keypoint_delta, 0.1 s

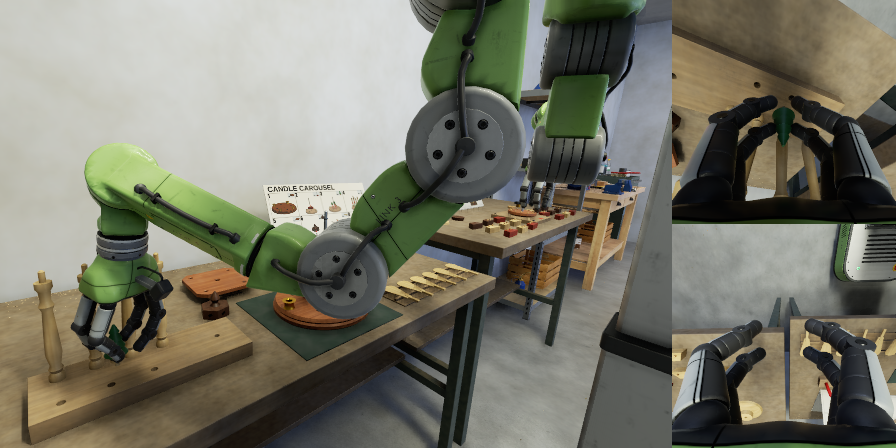R 616 140 1020, 0 100 0, -74 0 -67, 46, tips 18 -31 147, 18 31 146, -18 31 146, -18 -31 146. L -309 301 453, -15 99 7, -45 0 -90, 14, tips 18 15 146, 18 -15 146, -18 -16 147, -18 15 147. Base. Camera 1160, 1 22 97, 100 -5 0

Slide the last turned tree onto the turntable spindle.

R501500500502501504495500497t500499500i500500500m500500500r500500500 L534496540498501503510500507t500500500i500500500m500504500r500496499 B500500500
